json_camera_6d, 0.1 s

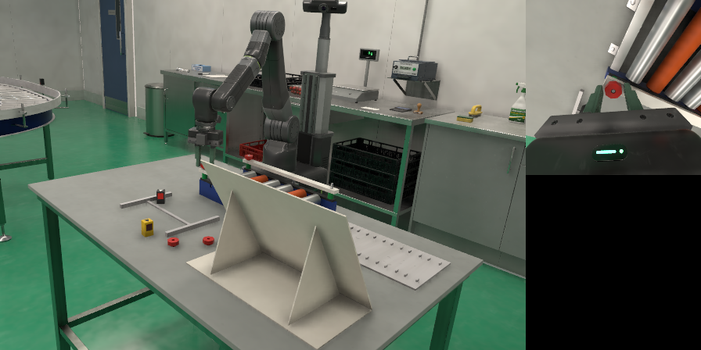R -200 -38 1536, -6 95 31, 96 14 -23, 38. Base. Camera 569, 6 -95 -31
{"arm": {"position": [-0.200, -0.038, 1.536], "rotation": [0.260, -0.286, 0.922, 0.964, 0.137, -0.229], "gripper": 0.038}, "base": [0.000, 0.000, 0.000]}

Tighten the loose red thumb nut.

{"arm": {"position": [-0.200, -0.038, 1.536], "rotation": [0.260, -0.288, 0.922, 0.964, 0.137, -0.229], "gripper": 0.038}, "base": [0.000, 0.000, 0.000]}
